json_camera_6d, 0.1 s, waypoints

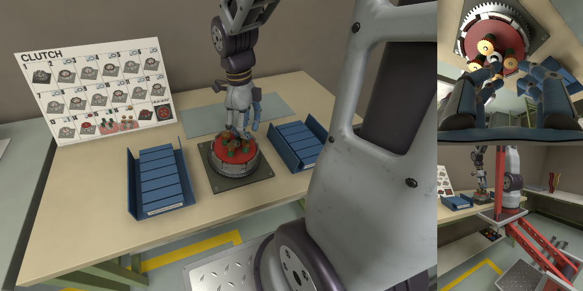R 78 -46 555, 18 73 66, 57 -62 54, 26, tips 18 -21 146, 18 21 147, -18 20 146, -18 -20 146. Base. Head -19 49. Camera 1374, 0 -65 -76
{"arm": {"position": [0.078, -0.046, 0.555], "rotation": [-0.802, -0.273, 0.531, 0.568, -0.624, 0.537], "gripper": 0.026, "thumb": [0.018, -0.021, 0.146], "index": [0.018, 0.021, 0.147], "middle": [-0.018, 0.020, 0.146], "ring": [-0.018, -0.020, 0.146]}, "base": [0.000, 0.000, 0.000], "head": [-0.331, 0.857]}

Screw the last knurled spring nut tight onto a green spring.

{"arm": {"position": [0.081, -0.055, 0.563], "rotation": [-0.962, 0.267, 0.063, -0.166, -0.747, 0.644], "gripper": 0.027, "thumb": [0.019, -0.021, 0.147], "index": [0.018, 0.021, 0.147], "middle": [-0.018, 0.020, 0.147], "ring": [-0.018, -0.020, 0.146]}, "base": [0.000, 0.000, 0.000], "head": [-0.337, 0.856]}
